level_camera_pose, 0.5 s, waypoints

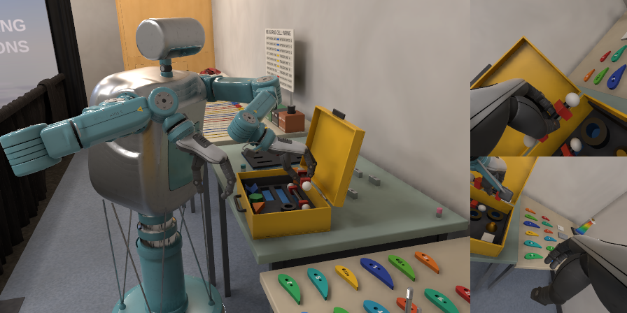R -67 366 834, 0 100 0, 91 0 -40, 50, tips 15 14 125, 21 80 125, 4 80 125. L 171 423 1016, 33 94 -1, -94 33 4, 6, tips 15 -37 124, 21 -58 125, 4 -58 125. Base. Camera 1347, -1 33 95, 100 5 0
R483591459500600500591500460050t500500500i500500500m500500500 L543606504533594499406533504006t500500500i500500500m500500500 B500500500

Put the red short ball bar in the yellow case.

R483592459500600500592500460050 L543606504533594499406533504000t502484494i500510496m500506497 B441490554
